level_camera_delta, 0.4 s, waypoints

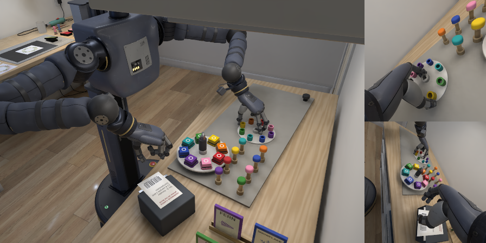R -109 545 606, 0 100 0, 94 0 33, 40, tips 15 19 124, 24 74 125, 6 74 125, -10 40 66, -21 39 60. L 240 651 880, 1 100 0, -79 1 62, 75, tips 16 -3 125, 24 -95 127, 6 -91 125, -10 -40 61, -21 -39 55. Base. Camera 1479, -2 58 82, 100 4 0

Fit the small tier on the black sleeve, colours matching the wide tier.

R500500500500500500499t500500500i500500500r500500500l500500500 L499492500500500500485t500482500i500504501m500515499r500499497l500499498 B500500500
